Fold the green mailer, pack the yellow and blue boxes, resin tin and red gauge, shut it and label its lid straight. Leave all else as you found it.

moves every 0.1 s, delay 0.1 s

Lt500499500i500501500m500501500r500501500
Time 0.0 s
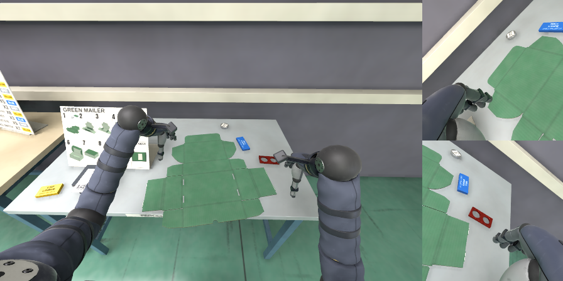C540 R566609330500600500524500597096t515488623i521606624m504606625r487607622l472604602e575624261 L457607366500600500476500403096t515512623i521394624m504394625r487393622l472396602e414612297 E513541

L501502498502500499500t500491501i500509501m500509500r500509500l500507504
L502505494504499496500t500488501i500513501m500512500r500512500l500509505
L504508489507499493500t500485501i500514501m500512500r500512500l501509504
L506512485511499491500t500487500i500512500m500512500r500512500l501510504
L507514482513498490500t500488500i500511500m500512500r500512500l500508502
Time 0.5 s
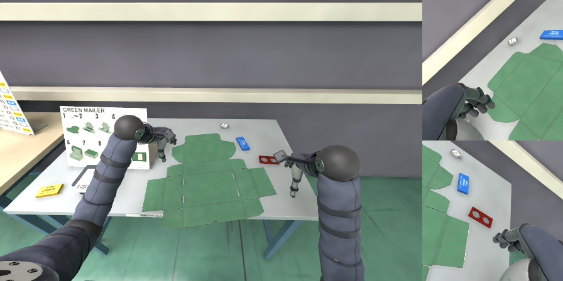C540 R566609330500600500524500597096t515488623i521606624m504606625r487607622l472604602e575624261 L459610363509599511478513403069t515495625i521412626m504409625r488409622l473407608e412619287 E513541

L507514481513498490500t500494500i500504500m500511500r500510500l500509501
L508514482512498489500t500495500i500504500m500505500r500505500
L508514482512498489500t500497500m500500499r500503500l500503500
L507515482513499489500t500487499i500508499m500501499
L508515482513499489500t500497500i500502500m500502500
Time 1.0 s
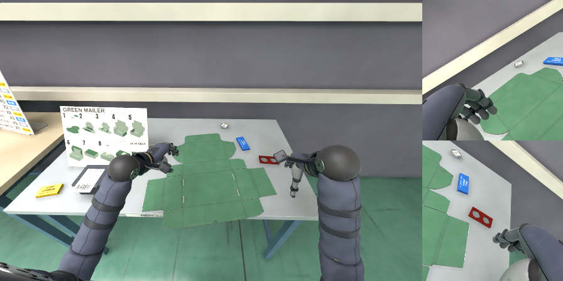C540 R566609330500600500524500597096t515488623i521606624m504606625r487607622l472604602e575624261 L463618353528590534487539409050t515484624i521421625m504418625r488419622l472417609e414630257 E513541

L508515482512498490500t500490499i500505500m500505500
L508515482512498490500t500506500i500497500m500500501
L508516483513498489500
L507516483513498489500
L508516482513498490500
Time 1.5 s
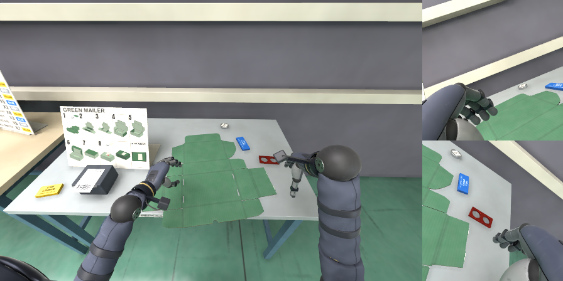C540 R566609330500600500524500597096t515488623i521606624m504606625r487607622l472604602e574624261 L468625345543572555500561421051t515486624i521420625m504419626r488419622l472417609e421631228 E513541

L509516481513499491500
L510516477514499493500
L511515473515500496500
L513515470516500499500
L514515468517500501500
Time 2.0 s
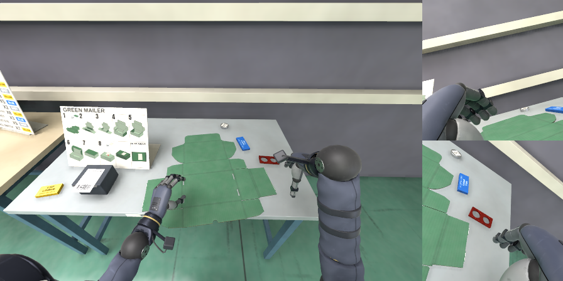C540 R566609330500600500524500597096t515488623i521606624m504606625r487607622l472604602e575624261 L475634330548548574507581442052t515486624i521420625m504419626r488419622l472417609e423624210 E513541

L514515467517500502500
L514515467516501502500
L514515467516501502500
L515515467517501502500e499499499
L514517469517501502500e493503508
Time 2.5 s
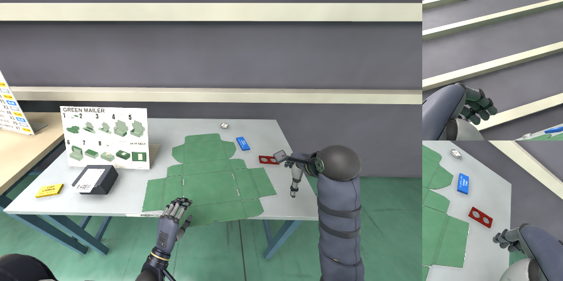C540 R566609330500600500524500597096t515488623i521606624m504606625r487607622l472604602e575624261 L482641314547527584504594467052t515486624i521420625m504419626r488419622l472417609e424620203 E513541

L511521474517500502500e490508518
L508527483516500502500e493514528
L505532493515501502500e500519536
L507529506513501502500e505520541
L510522520509500502500e511519540
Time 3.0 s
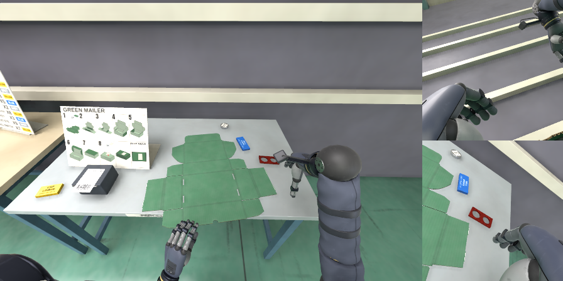C540 R566609330500600500524500597096t515488623i521606624m504606625r487607622l472604602e575624261 L486654306546503589501600496052t515486624i521420625m504419626r488419622l472417609e423628218 E513541

L512513526505500501500
L512505524
L508500516
L503499507
hold
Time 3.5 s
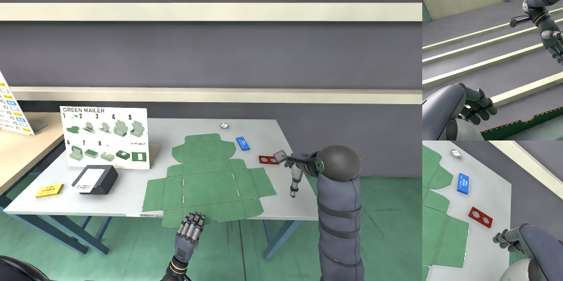C540 R566609330500600500524500597096t515488623i521606624m504606625r487607622l472604602e574624261 L491657315546500589500600500052t515486624i521420625m504419626r488419622l472417609e428633228 E513541

hold
Lt500495500i500505500m500505499r500505500l500505500
hold
Lt500495500i500505500m500505500r500505500l500505500
Lt500496500i500505500m500504500r500505500l500505500
Lt500497500m500504500r500505500l500505500
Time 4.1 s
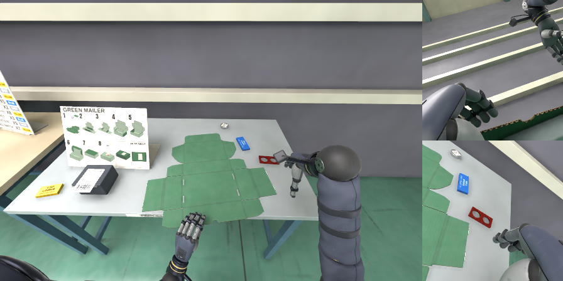C540 R566609330500600500524500597096t515488623i521606624m504606625r487607622l472604602e575624261 L491657315546500589500600500041t515481624i521425625m504425625r488425622l472422609e428633228 E513541

Lt500497500i500504500m500505500r500505500l500505500
Lt500497500i500504500m500504500r500505500l500505500
Lt500497500i500504500m500504500r500505500l500505500
Lt500496500i500504500m500504500r500505500l500505500
Lt500496500i500504500m500504500r500505500l500505500
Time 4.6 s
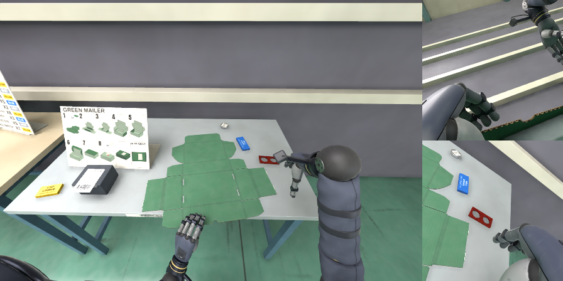C540 R566609330500600500524500597096t515488623i521606624m504606625r487607622l472604602e575624261 L491657315546500589500600500030t515477624i521432625m504431625r488433622l472431609e428633228 E513541

Lt500496500i500504500m500504500r500505500l500505500
Lt500496500i500504500m500504500r500505500l500505500
Lt500496500i500504500m500504500r500505500l500505500
Lt499496500i500504500m500504500r500505500l500505500
Lt499496500i500505500m500504500r500505500l501505500
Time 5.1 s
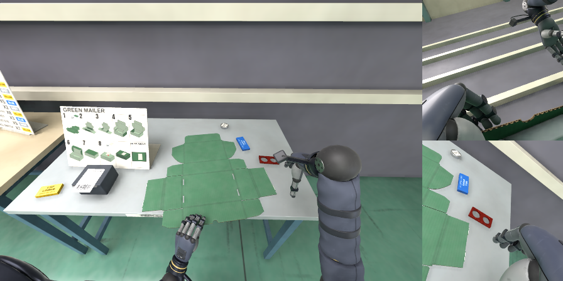C540 R566609330500600500524500597096t515488623i521606624m504606625r487607622l472604602e575624261 L491657315546500589500600500018t516471624i521438625m504438625r488441622l472439609e428633228 E513541

Lt500496500i500505500m500504500r500505500l501505500
Lt500496500i500505500m500504500r500505500l500505500
Lt500495500i500505500m500505500r500504500l500504500
Lt500495500i500505500m500505500
Lt500495500i500505500m500505500r500500499
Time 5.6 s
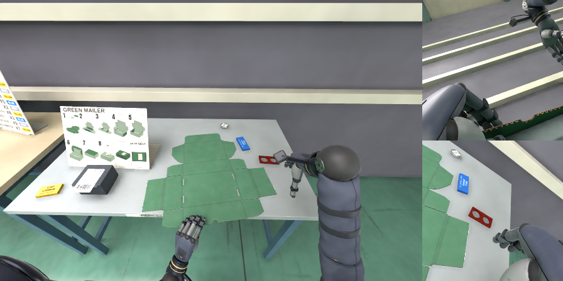C540 R566609330500600500524500597096t515488623i521606624m504606625r487607622l472604602e575624261 L491657316546500589500600500004t515464624i521446626m504445625r487447622l472446609e428633228 E513541

Lt500495500m500504500r500500499
Lt501493498i500504498m500501499r500502499l500503500
Lt502482492i499510495m500504497
Lt503472486i498516492m500507495r501504498
Lt504471486i498516492r501505498l501502499
